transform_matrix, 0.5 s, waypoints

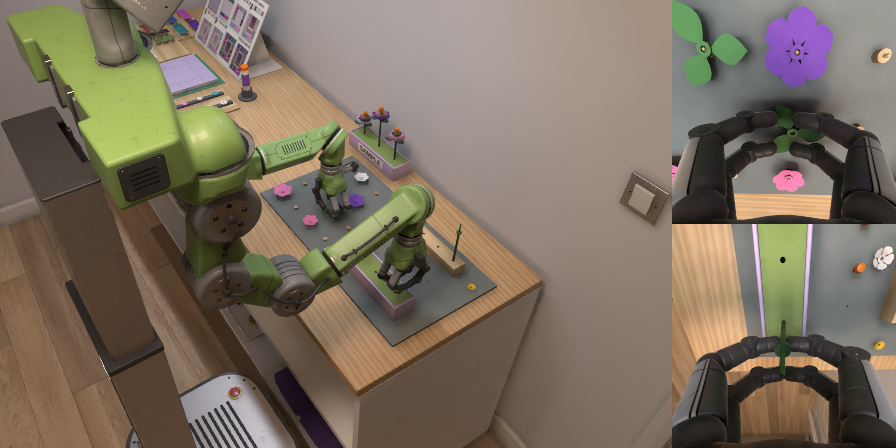R 477 -242 113, 0 0 -100, 100 -2 0, 1, tips 19 -9 130, 18 8 130, -18 6 129, -18 -7 129. L 546 150 18, 0 0 -100, -2 -100 0, 14, tips 18 15 130, 18 -14 130, -18 -15 131, -18 14 131. Base. Camera -178 -898 1180, 42 59 -69, 82 -57 0
right matrix: 0.017 1.000 0.001 0.477 1.000 -0.017 0.003 -0.242 0.003 0.001 -1.000 0.113; gripper: 0.001; thumb: 0.019 -0.009 0.130; index: 0.018 0.008 0.130; middle: -0.018 0.006 0.129; ring: -0.018 -0.007 0.129
left matrix: 1.000 -0.023 0.000 0.546 -0.023 -1.000 -0.001 0.150 0.000 0.001 -1.000 0.018; gripper: 0.014; thumb: 0.018 0.015 0.130; index: 0.018 -0.014 0.130; middle: -0.018 -0.015 0.131; ring: -0.018 0.014 0.131
base: 0.000 0.000 0.000

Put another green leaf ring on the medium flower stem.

right matrix: 0.017 1.000 0.002 0.478 1.000 -0.017 0.002 -0.242 0.002 0.002 -1.000 0.102; gripper: 0.000; thumb: 0.019 -0.007 0.129; index: 0.018 0.003 0.128; middle: -0.018 0.002 0.128; ring: -0.018 -0.004 0.128
left matrix: 1.000 -0.024 0.000 0.546 -0.024 -1.000 -0.001 0.150 0.000 0.001 -1.000 0.017; gripper: 0.000; thumb: 0.018 0.014 0.129; index: 0.018 -0.012 0.129; middle: -0.018 -0.011 0.130; ring: -0.018 0.010 0.129
